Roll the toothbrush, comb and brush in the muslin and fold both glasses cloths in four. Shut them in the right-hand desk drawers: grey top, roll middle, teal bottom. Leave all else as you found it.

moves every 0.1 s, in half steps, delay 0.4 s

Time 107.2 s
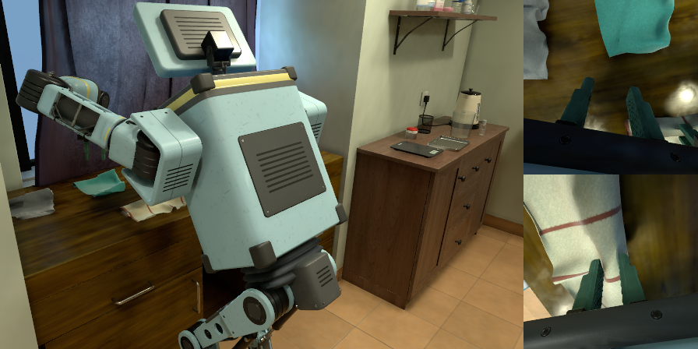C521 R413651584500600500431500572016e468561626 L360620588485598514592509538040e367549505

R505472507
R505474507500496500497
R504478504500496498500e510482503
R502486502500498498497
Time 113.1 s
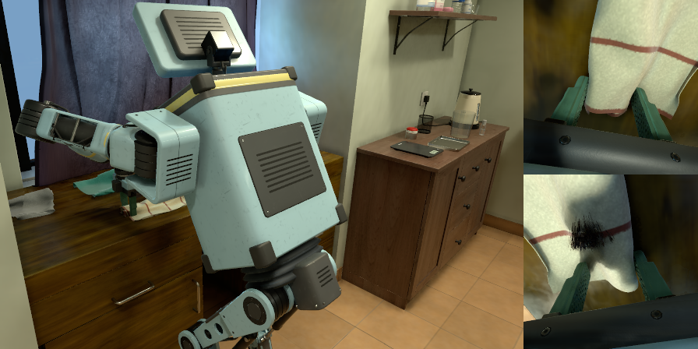C521 R436660606500600500431500572052e489564642 L393660566500600500568500426052e362567506

R500502502500500500496 L500500500500500500496
hold
R500502502502500500496 L500500502500500500496
hold
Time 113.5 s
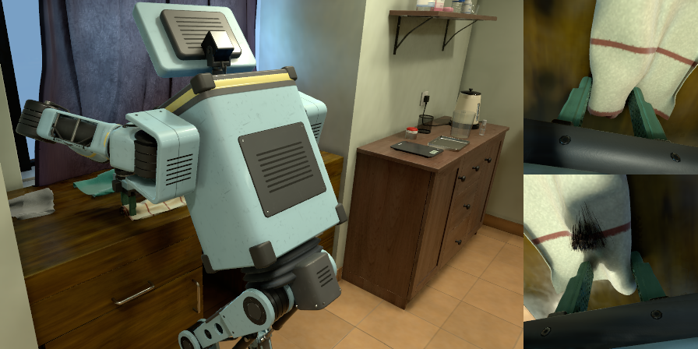C521 R436660605500600500431500572044e489564642 L393660566500600500568500426044e362567506

R500502500500500500496 L500500500500500500496
hold
R500502502500500502496 L500500500500500500496
hold
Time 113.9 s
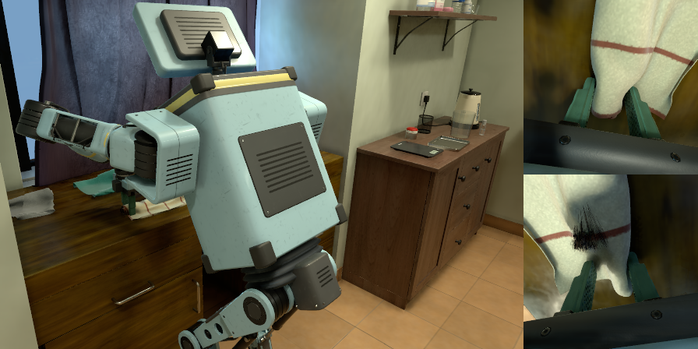C521 R435660606500600500431500572036e488563642 L393660566500600500568500426036e362567506

R500502502500500500496 L500500500500500500496
hold
R500502500502500500496 L500500500500500500496
hold
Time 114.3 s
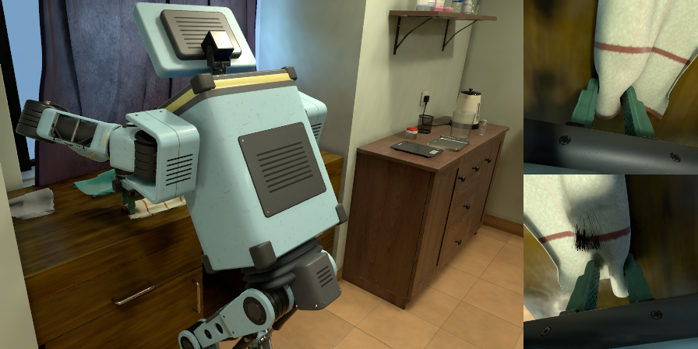C521 R435660606500600500431500572029e489563642 L394660566500600500568500426028e362567506

R500502500500500500496 L500500500500500500496
hold
R500502502500500500496 L498500500500500500496
hold
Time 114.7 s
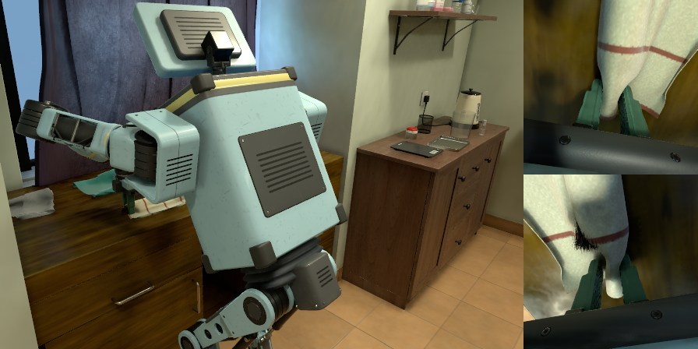C521 R435660606500600500431500572021e489563642 L394660566500600500568500426020e362567506

R500502502500500500496 L500502500500500500497
hold
R500502500500500500497 L500500500500500500497
hold
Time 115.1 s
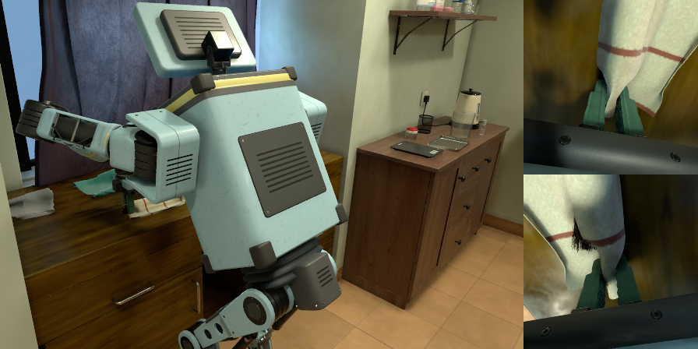C521 R435660605500600500431500572013e489563642 L393660566500600500568500426012e362567506

R502502502502500500497
hold
L498502500500500500497
R500502500500500500505
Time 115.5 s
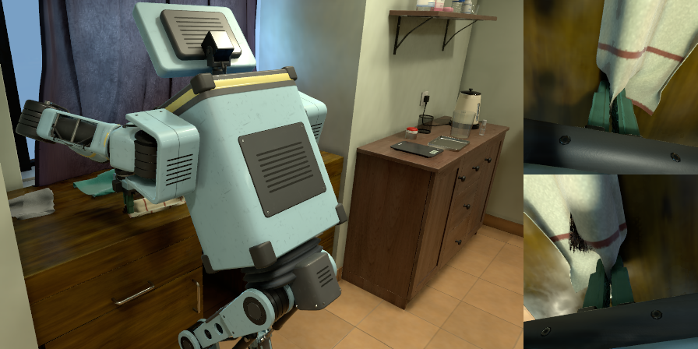C521 R435660605500600499431500572004e489563642 L394660566500600500568500426005e362567506

hold
L500500500500498502505
hold
L500500500500500500500
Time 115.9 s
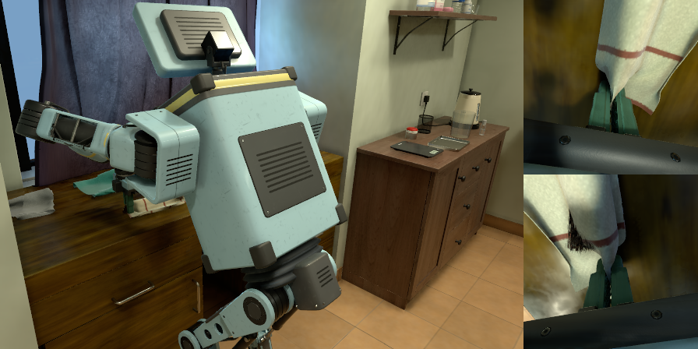C521 R435660605500600500431500572004e489563642 L394660566500600500568500426004e362568506

hold
hold
hold
hold
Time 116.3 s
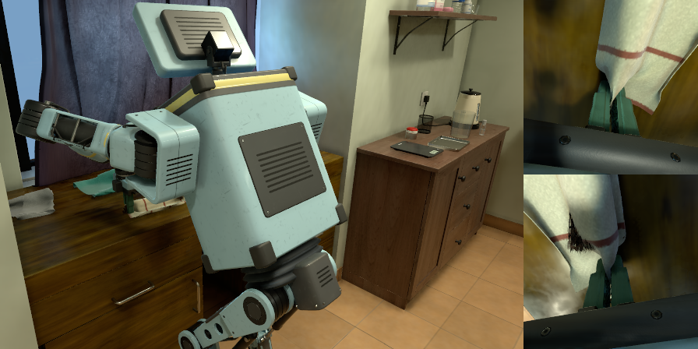C521 R435660605499600500431500572004e489563642 L394660566500600500568500427004e362567506

R502492502 L498492500e500488498
R502482502 L498482498e500482496
R502478500 L500476498
R500476500 L500476500
R500476500 L498476500
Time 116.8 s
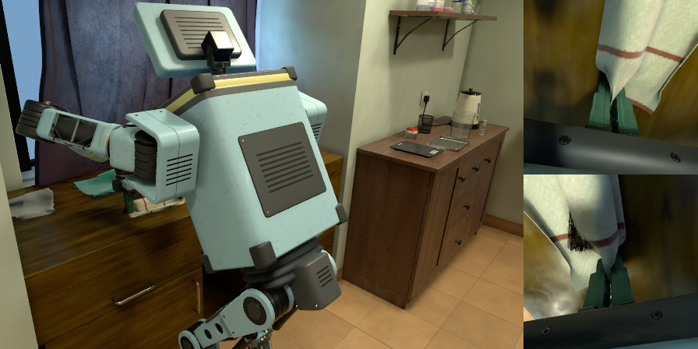C521 R435659606499600500431500572004e489563642 L393659566500600500568500427004e362567506

R502480500 L500478500
R502488500 L500486500
hold
hold
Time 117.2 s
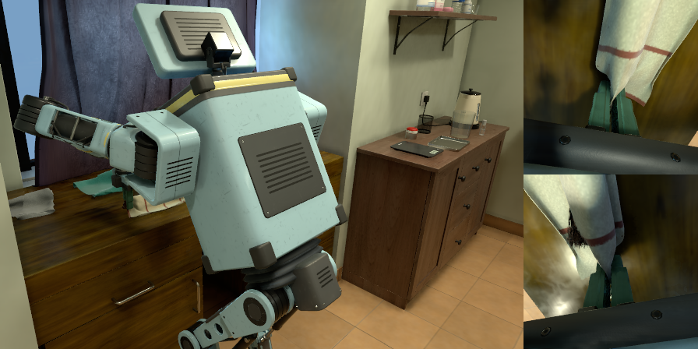C521 R436655606499600500431500572004e491560642 L393654566500600500568500427004e362564505

hold
R495490508504500502500 L495490506504498504500
R490482517507498507500 L493480511505496507500
R488478519507496509500e504480496 L491478513507496509500
